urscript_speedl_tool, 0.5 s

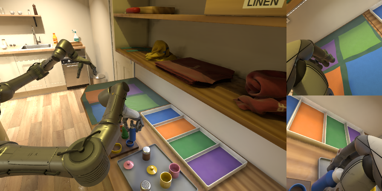R -45 544 660, 0 100 -1, 99 0 11, 28, tips 15 26 134, 26 69 136, 7 71 135, -11 47 60. L -398 396 1069, 0 100 0, -78 0 -63, 104, tips 9 10 133, 25 -112 135, 7 -113 135, -11 -113 131. Base. Camera 699, 1 46 89, 100 -2 0

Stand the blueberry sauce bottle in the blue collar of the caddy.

speedl(in_tool([0.057, -0.025, 0.068, 0.00, 0.01, -0.06]), a=5) # right
rq_move(222) # right
set_thumb([0.000, 0.000, 0.000]) # right
set_index([0.000, 0.000, 0.000]) # right
set_middle([0.000, 0.000, 0.000]) # right
set_ring([0.000, 0.000, 0.000]) # right
speedl(in_tool([-0.001, 0.000, 0.000, 0.00, 0.00, 0.00]), a=5) # left
rq_move(0) # left
set_thumb([0.000, 0.000, 0.000]) # left
set_index([0.000, 0.000, 0.000]) # left
set_middle([0.000, 0.000, 0.000]) # left
set_ring([0.000, 0.000, 0.000]) # left
set_base([0.000, 0.000, 0.000])
